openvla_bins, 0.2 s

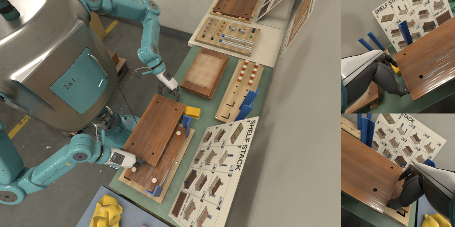R -145 180 701, 17 25 95, 90 37 -25, 46, tips 14 5 124, 15 89 125, 6 44 74. L -9 -75 818, -4 63 78, -90 -36 24, 46, tips 13 -5 124, 15 -89 125, 6 -43 74. Base. Camera 808, -6 -45 -89

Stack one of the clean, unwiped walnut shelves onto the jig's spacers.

128 128 128 128 128 128 118 128 128 128 128 128 128 128 128 128 128 128 128 128 128 128 119 128 128 128 128 128 128 128 128 128 128 90 128
